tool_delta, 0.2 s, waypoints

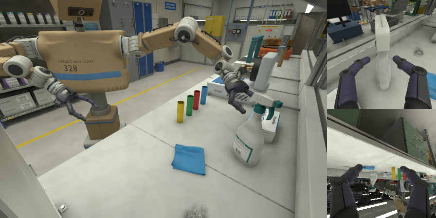R -339 346 587, 74 67 -7, 11 -1 99, 89, tips 0 -53 146, 0 52 147. L 310 264 459, 17 37 -91, -98 0 -18, 53, tips 0 35 146, 0 -34 147. Camera 460, 0 49 87, 100 1 0

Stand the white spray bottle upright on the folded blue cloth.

R501500500500500500499t500500500i500500501 L500500533500500500501i500500500
